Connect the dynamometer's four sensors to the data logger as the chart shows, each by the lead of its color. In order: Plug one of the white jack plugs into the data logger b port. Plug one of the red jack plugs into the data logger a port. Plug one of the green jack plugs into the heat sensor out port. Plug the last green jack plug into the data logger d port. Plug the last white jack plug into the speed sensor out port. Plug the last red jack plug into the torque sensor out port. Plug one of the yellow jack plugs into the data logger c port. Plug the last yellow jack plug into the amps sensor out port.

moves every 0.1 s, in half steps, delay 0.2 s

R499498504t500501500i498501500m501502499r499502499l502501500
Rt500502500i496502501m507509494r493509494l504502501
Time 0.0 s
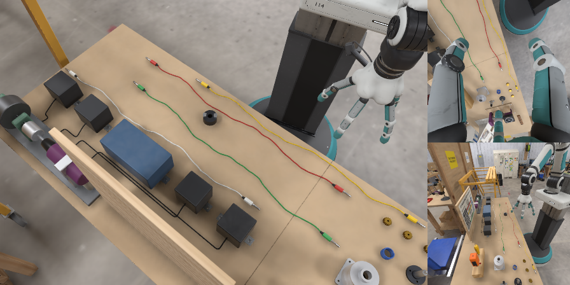C562 R592665358500600500591500460158t500410647i585472647m553573647r447573647l415472647e601545442

Rt500522506i486504504m508511493r492511493l514504504
Rt500522506i486504504m508511493r492511493l514504504
Rt500522505i486504503m507510492r493510492l514504503
Rt500525501i486505502m506508493r494508493l514505502
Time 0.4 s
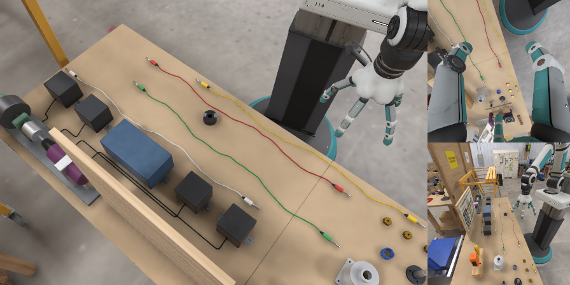C562 R592665358500600500591500459158t500423650i577475649m559581641r441581641l423475649e601545442

Rt500528499i486505502m505507494r495507494l514505502
Rt500527496i486505501m505507493r495507493l514505501
Rt500526493i486504500l514504500
Rt500525491i490503500l510503500
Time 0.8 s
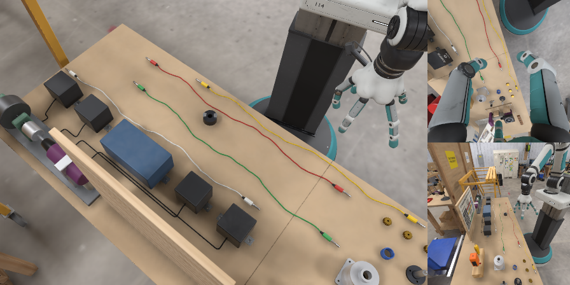C562 R592665358500600500591500459158t500456652i560481652m567591633r433591633l440481652e601545442

Rt500524488i492503499l508503499
Rt500522485i494502499l506502499
Rt500521483
Rt500517485i496501498l504501498
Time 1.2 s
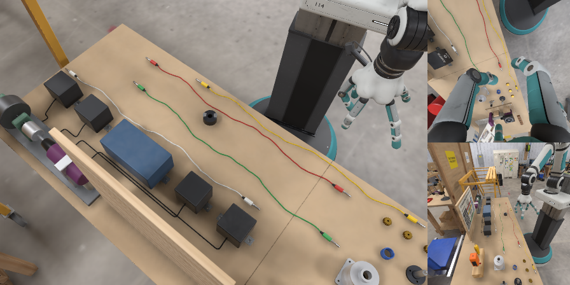C562 R592665358500600500591500459149t500488640i547485652m569595629r431595629l453485652e601545442

Rt500513489
Rt500511492i497501498l503501498
R497496506t500510494i496501498l504501498
Rt500509494i496501498l504501498
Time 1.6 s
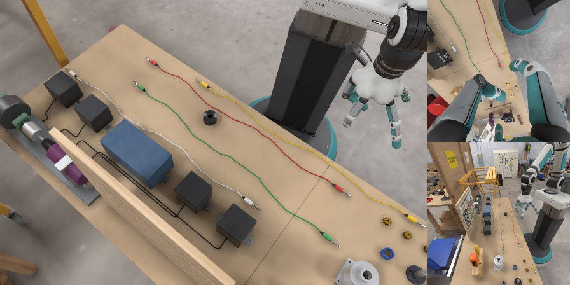C562 R592665358500600500591500459147t500509622i542486650m569595629r431595629l458486650e601545442

Rt500509492i496501498l504501498
Rt500509491
Rt500508491
Rt500505495 B500499499
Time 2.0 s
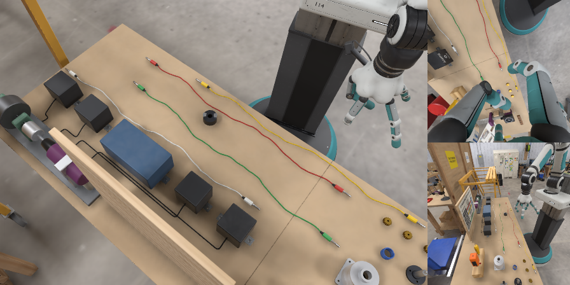C562 R592665358500600500591500459155t500522613i538487647m569595629r431595629l462487647e601545442

B499491491
B497477477
B494462463
B492451453
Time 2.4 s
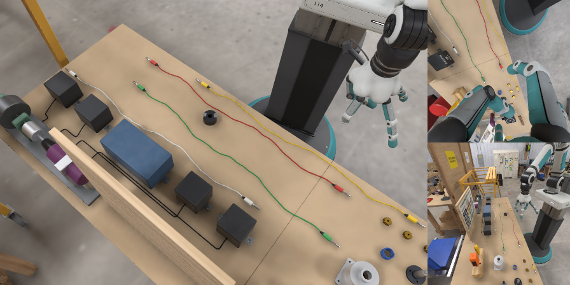C562 R589665359499600501591501458158t500528607i537488647m569595629r431595629l463488647e600545443

B491446448
B492447448
B493453453
B494463462
